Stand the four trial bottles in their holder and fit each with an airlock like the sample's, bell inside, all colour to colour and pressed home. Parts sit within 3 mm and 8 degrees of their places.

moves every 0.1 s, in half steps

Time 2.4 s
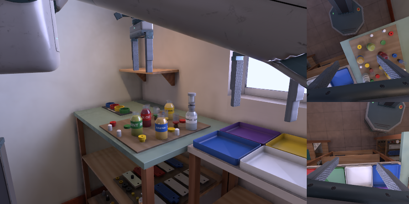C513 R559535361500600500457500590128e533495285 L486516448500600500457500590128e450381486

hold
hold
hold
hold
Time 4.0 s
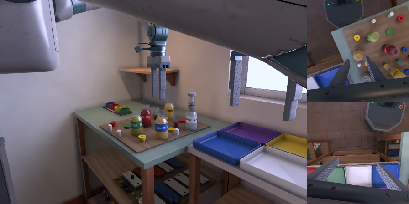C513 R559535361500600500457500590128e533495285 L503548458499600500458500591054e464424511

L517600511e503650546
L507564508e497602529
hold
L498510501
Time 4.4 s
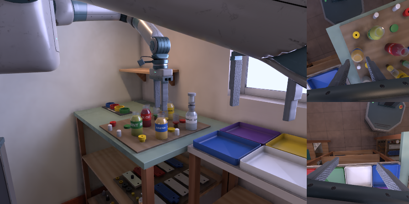C513 R559535361500600500457500590128e533495285 L505558459500600500457500590054e464443516

hold
hold
hold
hold
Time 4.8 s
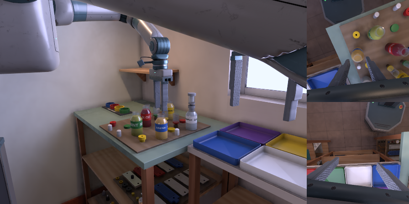C513 R559535361500600500457500590128e533495285 L505559459500600500457500590054e464444516

hold
L496498500
L496496500
hold
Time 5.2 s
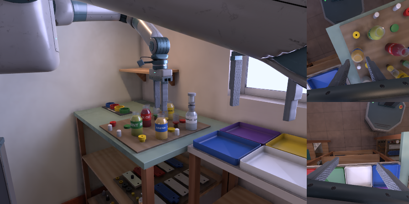C513 R559535361500600500457500590128e533495285 L505559459500600500457500590054e464444516

hold
hold
L497520499e498532508
L499540498e499560510
